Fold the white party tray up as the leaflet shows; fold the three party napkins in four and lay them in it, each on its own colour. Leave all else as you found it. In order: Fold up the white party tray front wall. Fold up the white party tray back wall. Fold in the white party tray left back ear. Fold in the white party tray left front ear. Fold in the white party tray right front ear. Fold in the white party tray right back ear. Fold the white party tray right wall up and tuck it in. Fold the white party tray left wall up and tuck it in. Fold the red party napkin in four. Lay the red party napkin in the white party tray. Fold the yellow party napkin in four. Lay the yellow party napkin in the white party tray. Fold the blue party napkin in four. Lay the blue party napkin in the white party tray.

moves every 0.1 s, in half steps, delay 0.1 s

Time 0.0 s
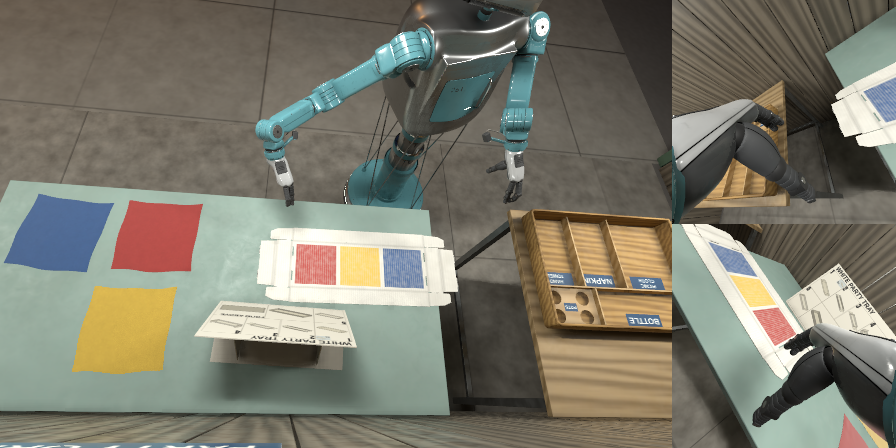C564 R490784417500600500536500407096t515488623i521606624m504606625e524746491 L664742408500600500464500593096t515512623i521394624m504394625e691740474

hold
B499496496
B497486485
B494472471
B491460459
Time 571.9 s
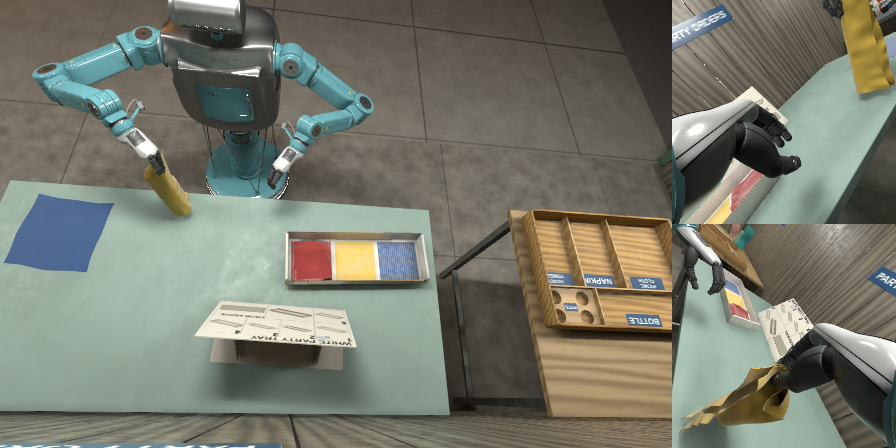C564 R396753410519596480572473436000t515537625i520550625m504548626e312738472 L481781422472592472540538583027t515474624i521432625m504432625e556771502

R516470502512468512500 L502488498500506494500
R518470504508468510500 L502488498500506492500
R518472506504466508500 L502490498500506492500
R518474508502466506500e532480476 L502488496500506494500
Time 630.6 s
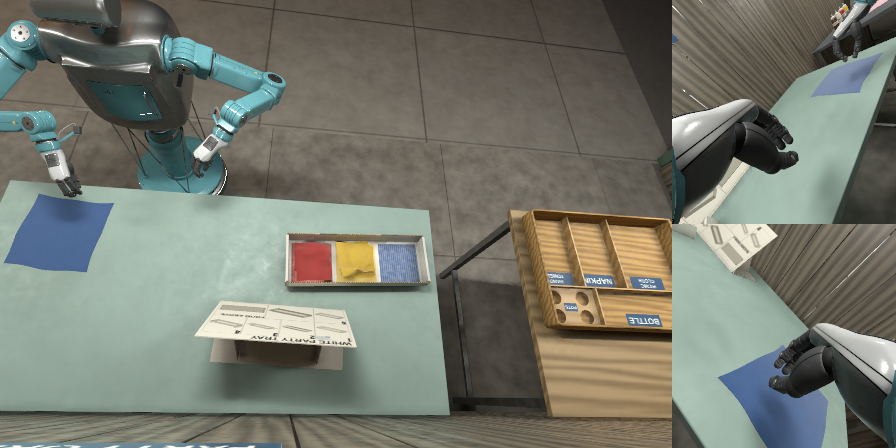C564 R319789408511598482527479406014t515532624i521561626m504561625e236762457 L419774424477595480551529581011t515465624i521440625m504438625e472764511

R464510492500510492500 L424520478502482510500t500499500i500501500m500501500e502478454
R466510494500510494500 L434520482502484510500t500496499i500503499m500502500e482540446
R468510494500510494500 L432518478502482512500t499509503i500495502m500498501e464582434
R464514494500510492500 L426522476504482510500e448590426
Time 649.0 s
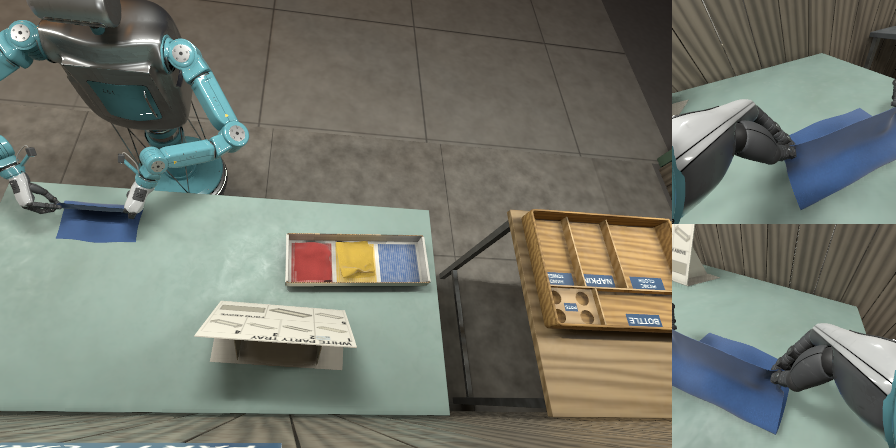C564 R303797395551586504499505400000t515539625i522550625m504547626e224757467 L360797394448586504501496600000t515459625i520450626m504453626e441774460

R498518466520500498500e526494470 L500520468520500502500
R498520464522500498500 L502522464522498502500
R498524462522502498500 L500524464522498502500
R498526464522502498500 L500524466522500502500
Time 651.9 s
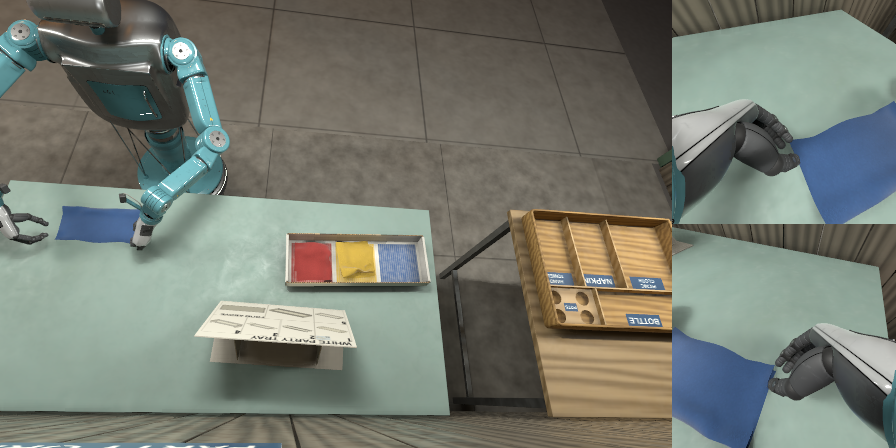C564 R294804377553581526499531405020t515529624i521564625m504565626e239757453 L367806377447579529501466594020t515471624i521436625m504435626e426769449

R478466526474498508500e444480542 L526468522472502492500
R484472532472498508500 L520466532468502490500e562498536
R490476540474498508500 L518468542468502490500
R496480538478500508500 L514470542472502490500
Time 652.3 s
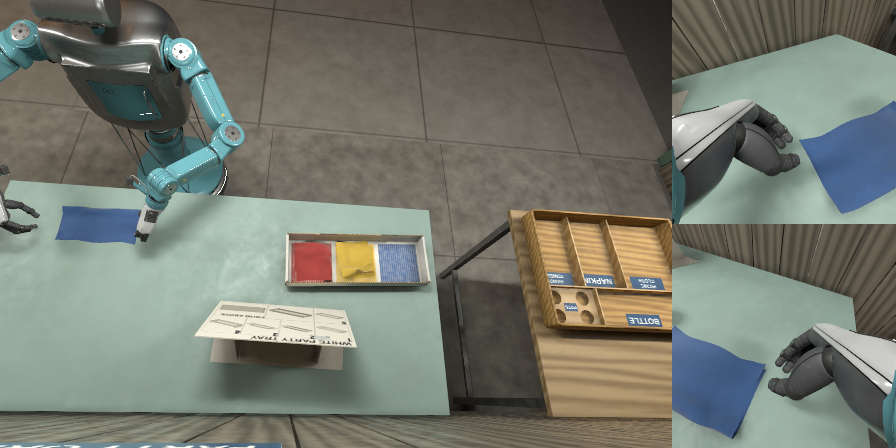C564 R289798382547588510499511401020t515529624i521564625m504565626e227754462 L372799381452587512501486599020t515471624i521436625m504435626e439770455

R498486530482500506500 L508478536480502494500
R498492520488498504500 L502486524488502496500
L500496510494500498500
hold
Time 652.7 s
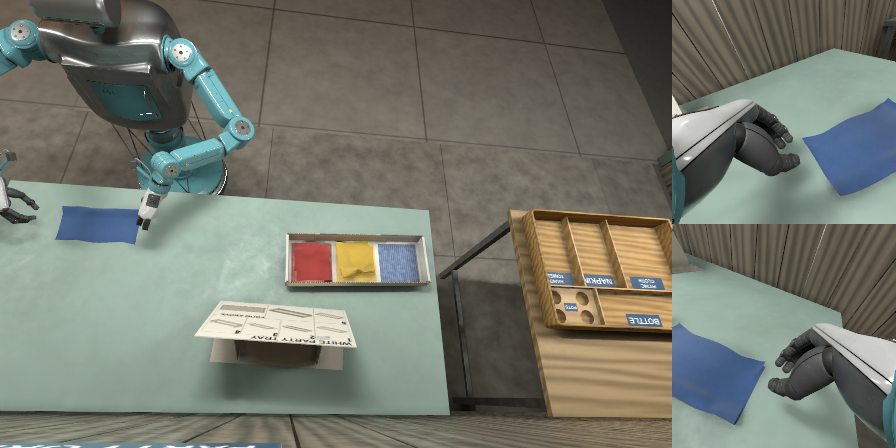C564 R289795388543590499499500400020t515529624i521564625m504565626e221753469 L374795388456590500501500600020t515471624i521436625m504435626e447770461

hold
hold
R506500500498494502500t500497500i500503500m500503500 L502500514494500500500t500503500i500497500m500498500
R514500500498486504500t500491500i500509500m500508500 L506500530486500500500t500509500i500492500m500492500
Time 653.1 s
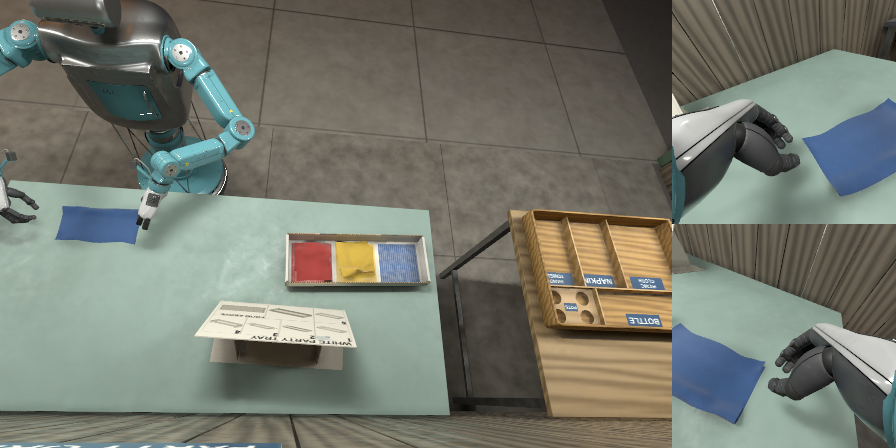C564 R289795388543590500500500400020t515529624i521564625m504565626e221753469 L374795388456590500501501600020t515471624i521436625m504435626e447770462

R522498500496478506500t500486500i500514500m500514500 L510502550476500500500t500514500i500486500m500487500
R528498498494472510500t500483500i500517500m500517500 L510502562468500500500t500517500i500483500m500483500
R530500498494468510500t500483500i500517500m500517500 L508504570466500500500
R528502500494468510500t500488500 L508506568466500498500
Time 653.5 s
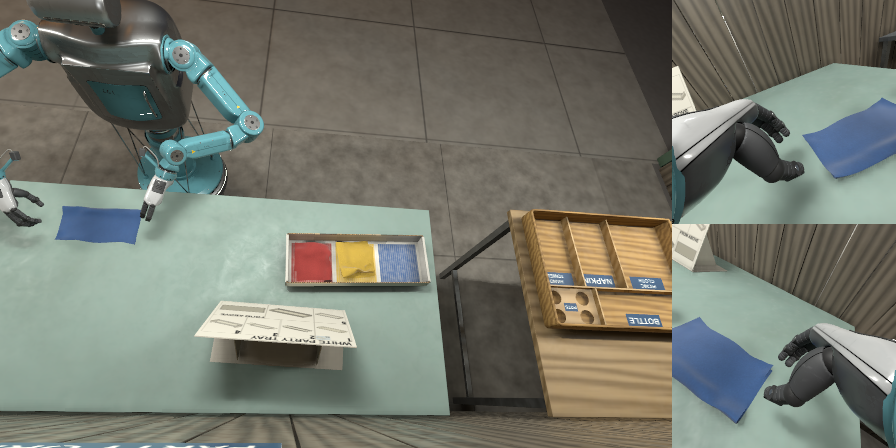C564 R293795388538593504517497401052t515514624i521581625m504581626e223753467 L376795398456588482500520598051t515486624i521420625m504420626e454773471

R528504500494468510500 L504508566466500498500
R530506502494468510500 L502508562466500500500
R530506502494468510500 L504510558466500500500e520516570
R528506502494468510500 L504512556466500500500
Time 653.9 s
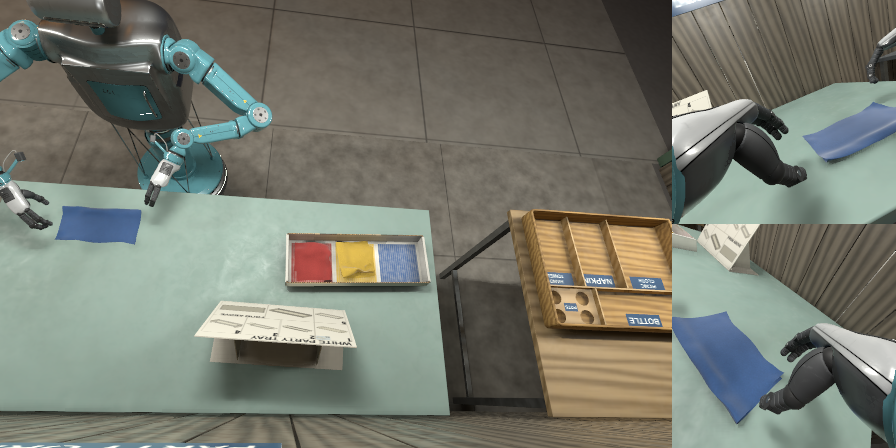C564 R299797388530595508540495408069t515505624i521589625m504589626e227754462 L377796411457581461500543590059t515490624i521416625m504416626e460777487

R526506500494470510500 L502514556464500498500
R528506502494470510500 L500514554464498498500
R528506502494468510500e524494478 L498516554464498498500
R528506502494468510500 L496518552464498500500
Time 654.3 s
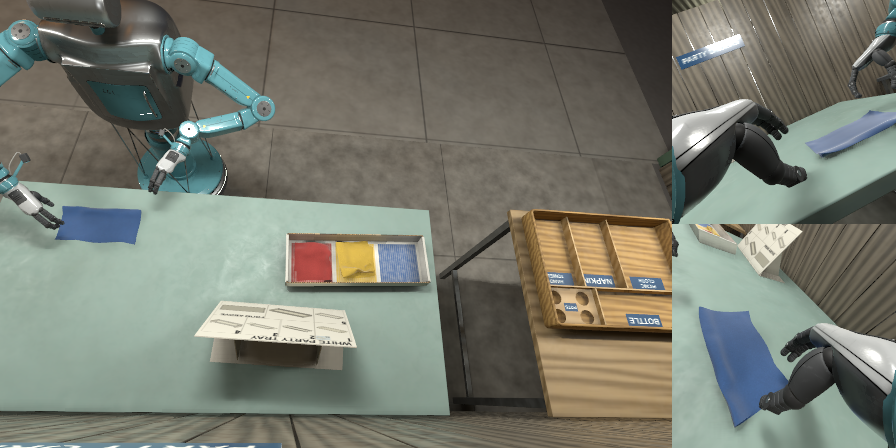C564 R304798388521597509560495420070t515505624i521589625m504589626e232754458 L378799422458569441500565576060t515491624i521416625m504416626e462782502

R526506502494468510500 L494522550464498500500e476532578
R526506504494468510500 L494526548466498498500
R528508502494468508500 L492526546466498498500
R530508502494468506500 L494528544464498498500
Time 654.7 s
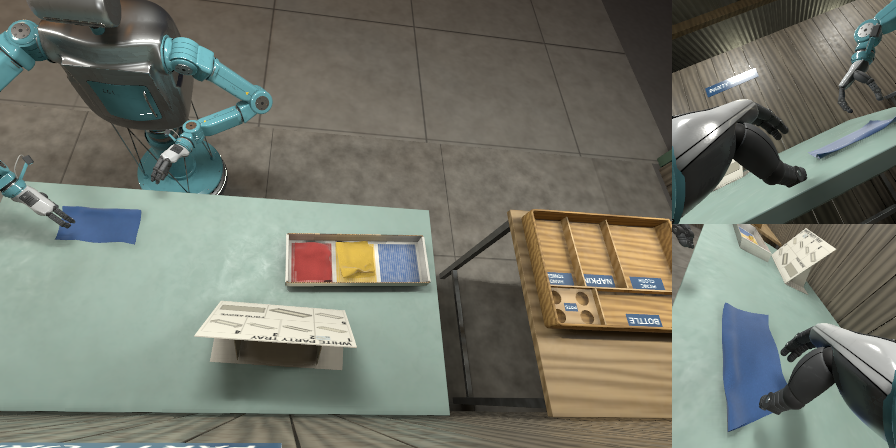C564 R310799389511599509577497436070t515505624i521589625m504589626e237754454 L377803432459553426500582558060t515491624i521416625m504416626e458788519

R530508502494468504500 L492530542464498498500
R530508502494468504500 L492530540464500498500
R530508502494466504500 L492530534464500498500
R528510502494466504500 L492532530464500500500
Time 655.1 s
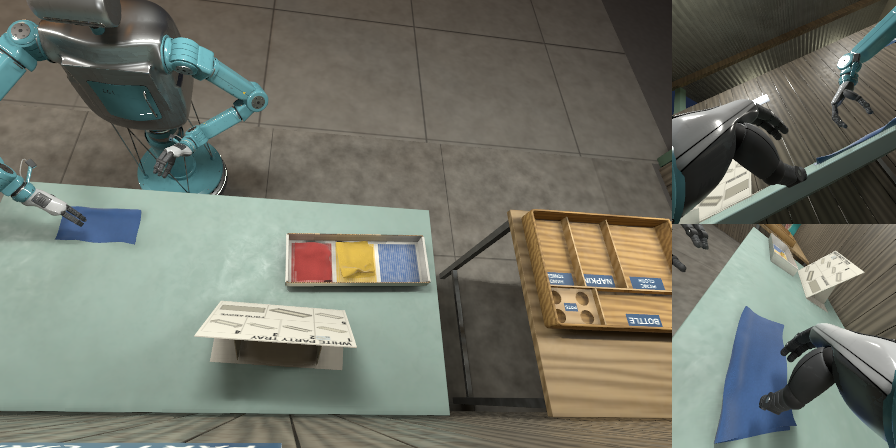C564 R316801389506600506590497457070t515505624i521589625m504589626e244755450 L375808440460532414500594535060t515491624i521416625m504416626e453792525

R528512502494468502500 L492536526464498500500
R526516502494468502500 L492538522466498500500
R522518502494468504500 L492542520466500500500
R516522502494468504500 L492544518466500500500
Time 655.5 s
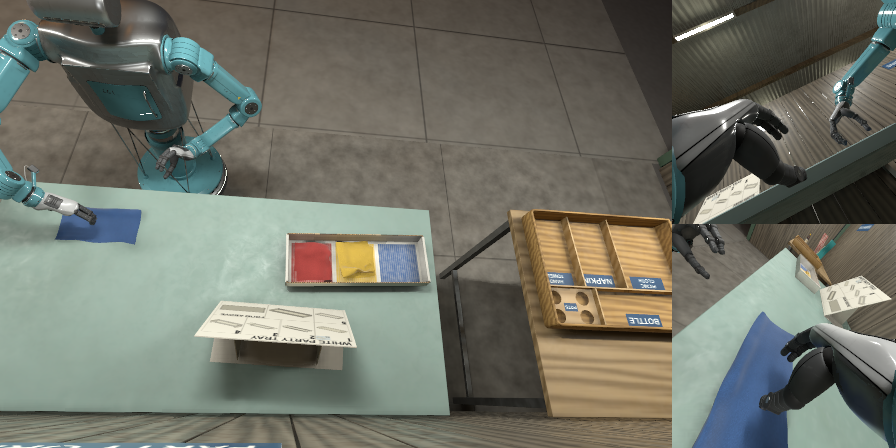C564 R321804390503600503598498480070t515505624i521589625m504589626e251757447 L374815445461509408499600510060t515491624i521416625m504416626e447798523

R510528502496472504500 L494536512472498498500e462528470
R506536502496478502500 L494526508482498498500e474518472
R502542502498488502500 L498514502490500500500
R500542502
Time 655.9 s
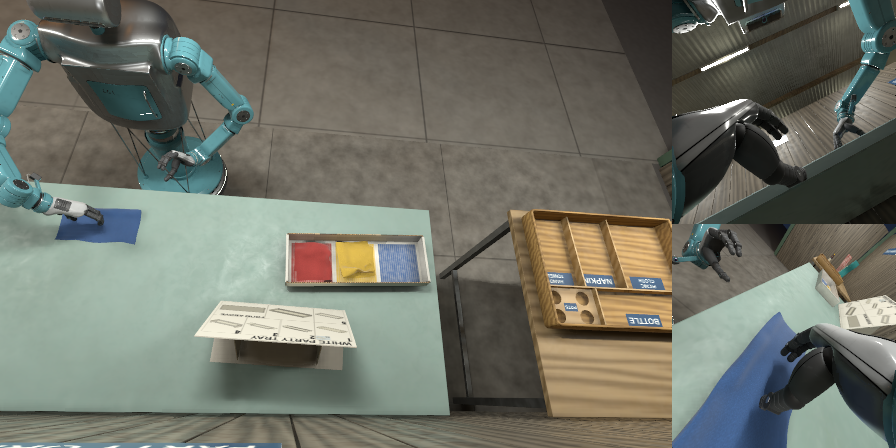C564 R323810390501600500600499498070t515505624i521589625m504589626e258759445 L373821448462492408500600492060t515491624i521416625m504416626e439804518

R500528500
L500500500
hold
hold
hold
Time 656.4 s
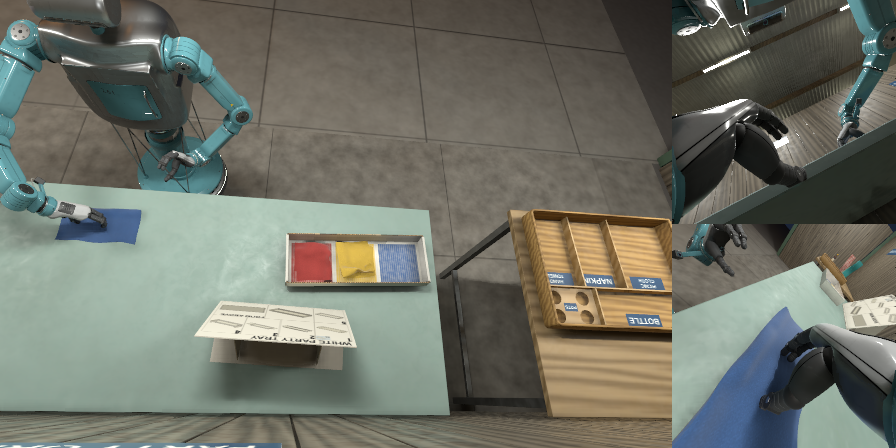C564 R323815390500600500600500499070t515505624i521589625m504589626e259762445 L373821448461491408500600491060t515491624i521416625m504416626e438804517

R498500504500506500500
R500500510500512500500m500501499e476496506
R500502516500518500500
R502502518500524500500
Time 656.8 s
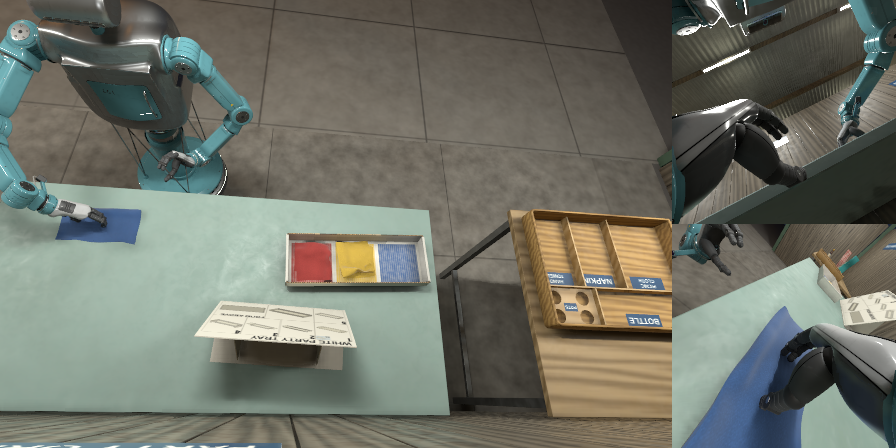C564 R323815391500600500600500493070t515504624i521589625m504589625e257761446 L373821448461492408500600491060t515491624i521416625m504416626e438804517

R504502520500526500500
R504502522500526500500m500500501
R504502522500526500500
R504502520500526500500t501500500m500499501
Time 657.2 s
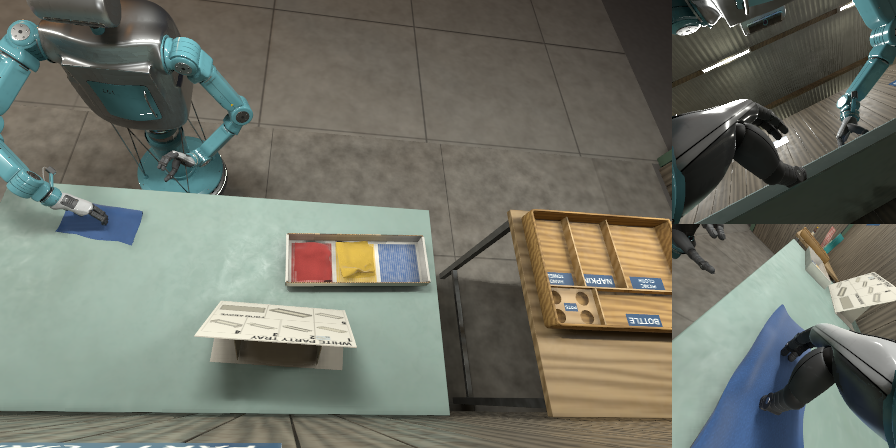C564 R324815395500600500597500474070t515504624i521589625m504590625e250761448 L373821448461492408500600491060t515491624i521416625m504416626e438804517

R506502520500526500500
R508502520500528500500
R508502520502528500500m501499500
R510502520502526500500
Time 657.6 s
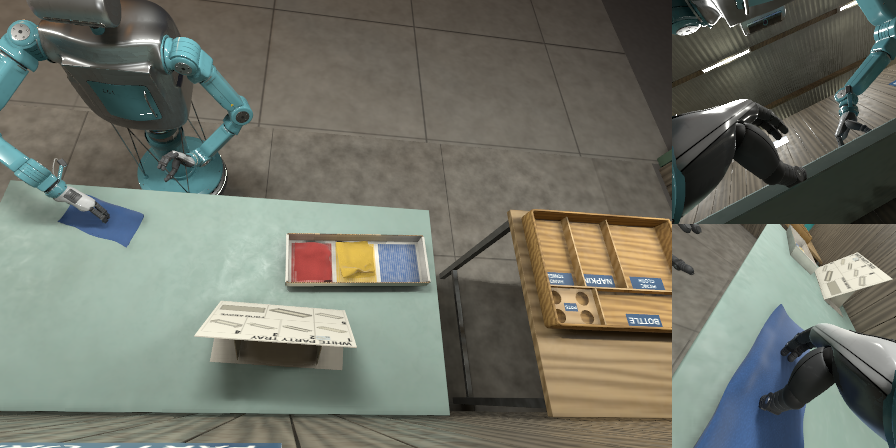C564 R325815399500600499590499456070t515504624i521589625m504589625e245761451 L373821448461492408500600491060t515491624i521416625m504416626e438804517

R510502518500526500500e494498502
R512504518500526500500
R514504518502528500500
R516502518502528500500
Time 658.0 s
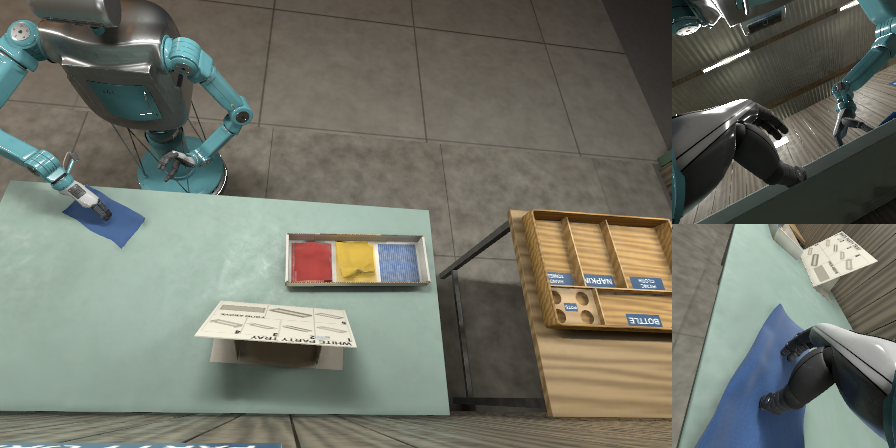C564 R328815403500600499580499440070t515504624i521589625m505589625e244761451 L373821448461492408500600491060t515491624i521416625m504416626e438805517

R516504516500526500500
R514504516500526500500
R514502516500528500500
R516502514500528500500
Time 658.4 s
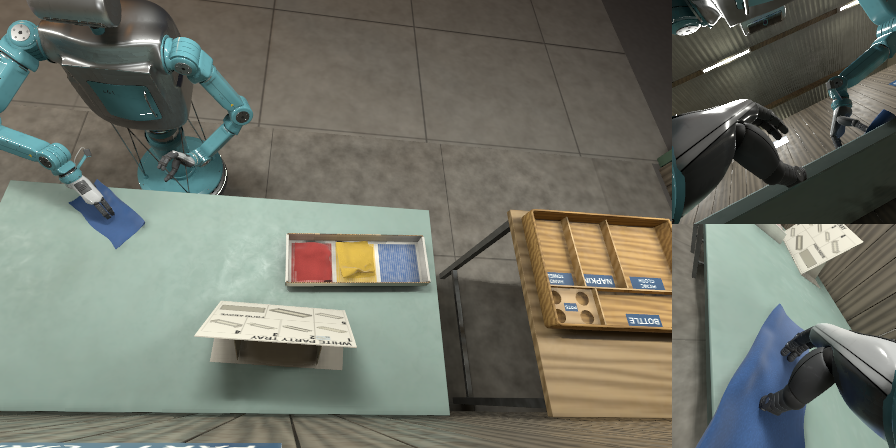C564 R331815407500600499566499425070t515504624i521589625m505589625e246764452 L373821448461492408500600491060t515491624i521416625m504416626e438805517

R520502512502526500500m499501500
R520502512502526500500t501501500
R520502512500526500500
R518502510500528500500
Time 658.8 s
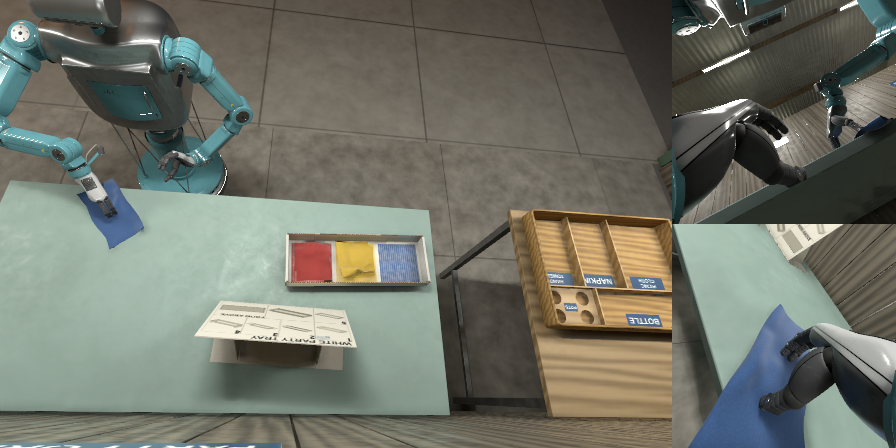C564 R334815409501600500550499414070t515504624i521589625m504590625e250767451 L373821448461492408500600491060t515491624i521416625m504416626e438805517

R518502508500528502500e534508490
R520502508500526502500e536506490
R522502506500526500500e538510492
R522504506500526500500m501499501e540512492
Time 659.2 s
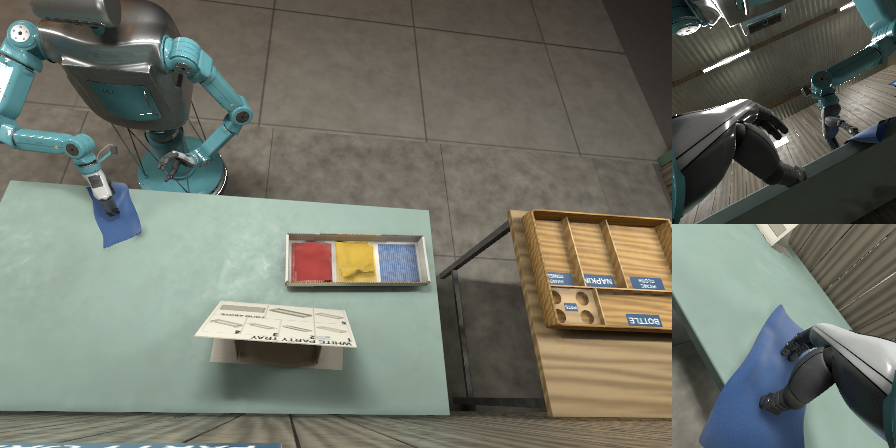C564 R338815411500600499533499405070t515504624i521589625m504590625e257769449 L373821448461492408500600491060t515491624i521416625m504416626e438804517

R520502504500526500500
R520502504500528502500
R522504504500528500500
R522504504502526500500
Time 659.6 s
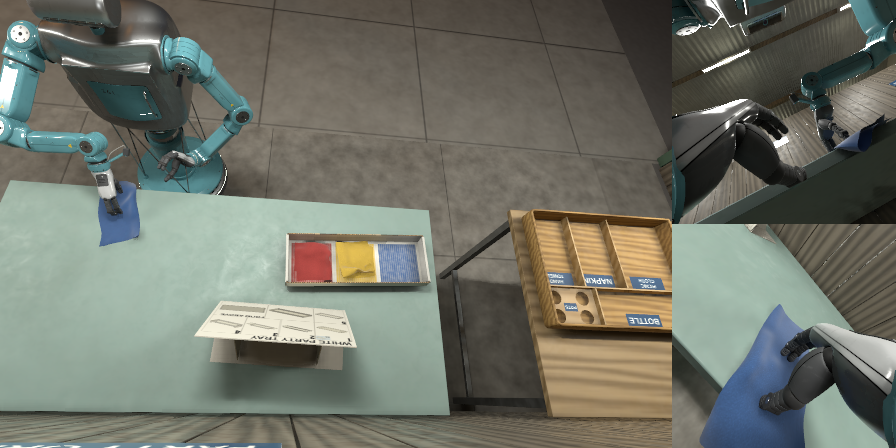C564 R343815412500600499513499401070t515504624i521589625m504589626e265771447 L373821448461492408500600491060t515491624i521416625m504416626e438805517

R518502504502520500500
R514502502502514500500
R508504502500508500500
R502504500m500500499
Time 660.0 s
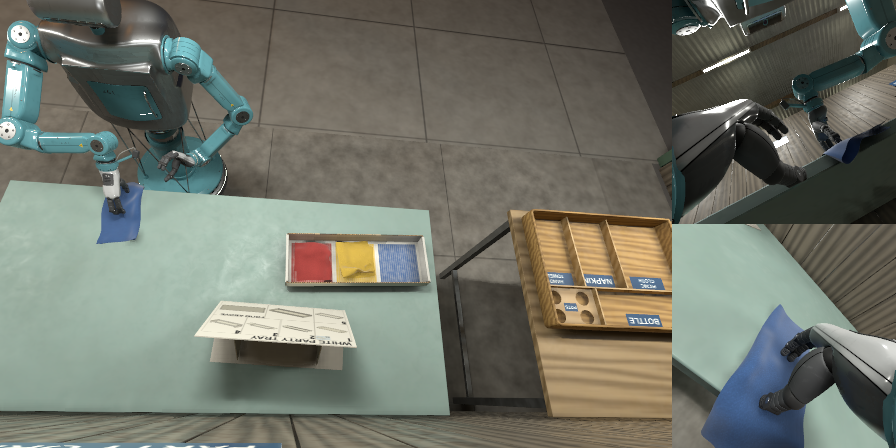C564 R346815412500600499499499400070t515504624i521589625m504589626e273773447 L373821448461492408500600491060t515491624i521416625m504416626e438805517

hold
hold
hold
R500484500
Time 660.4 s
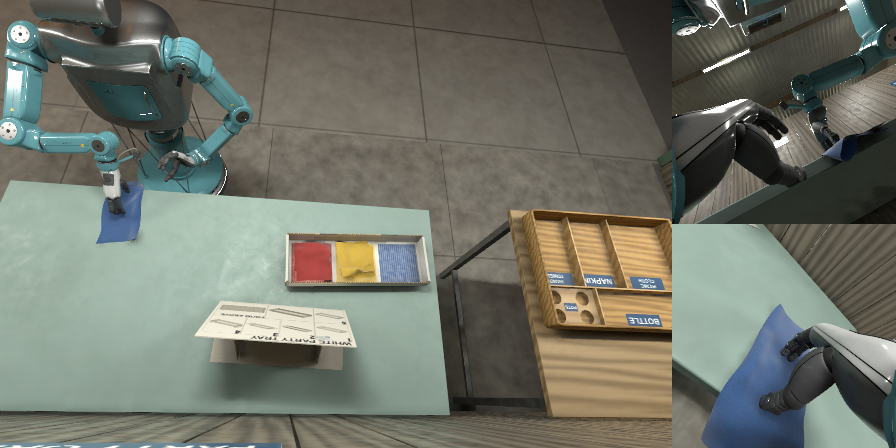C564 R346815412500600499499499400070t515505624i521589625m504589625e273773447 L373821448461492408500600491060t515491624i521416625m504416626e438805517

R500466500t500499500
R498454500494498498500
R494456504488498494500
R484464506480498488500e464490502
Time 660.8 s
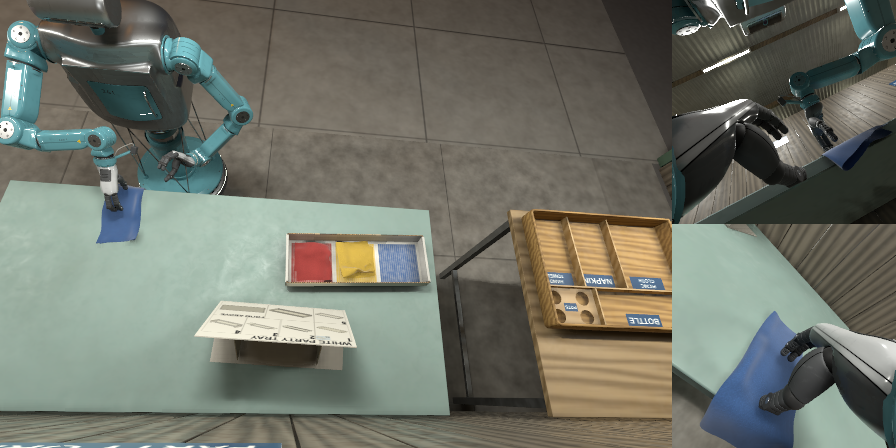C564 R346808412501600497499497400070t515504624i521589625m504589625e273771446 L373821448461492408500600491060t515491624i521416625m504416626e438805517

R474474510474496486500
R462482516470496486500
R456488520470496484500
R454488522470496484500
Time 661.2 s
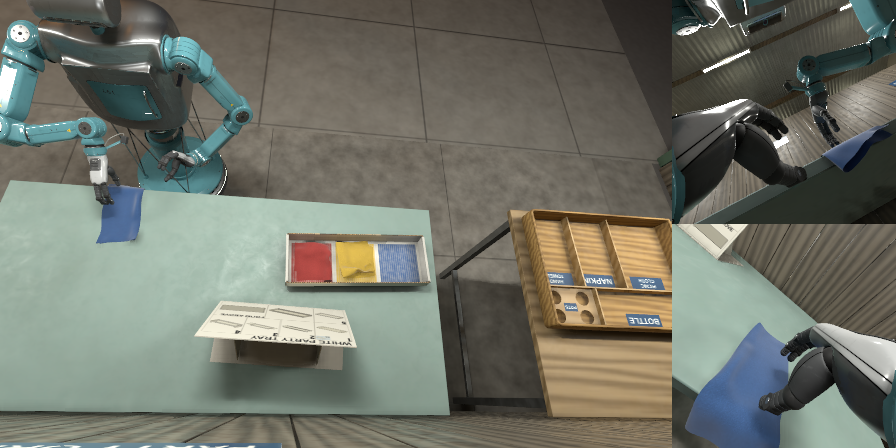C564 R340803414511597477500477403070t515504624i521589625m504589625e263771448 L373821448461492408500600491060t515491624i521416625m504416626e438804517

R456492522472496484500
R464496522470496486500e442512532
R470500524470496488500e454514532
R474504528468496492500e460516532
